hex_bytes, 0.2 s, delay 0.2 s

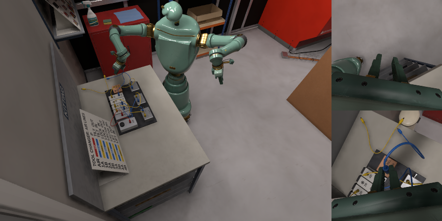R -390 959 1096, -45 89 11, 38 8 92, 12. L 387 873 907, 38 92 -9, -23 0 -97, 26. Base. Camera 2020, 0 80 60, 100 0 0

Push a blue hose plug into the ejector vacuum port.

6C376B9A77AD9737BBFEC800800800800800800C38800800800
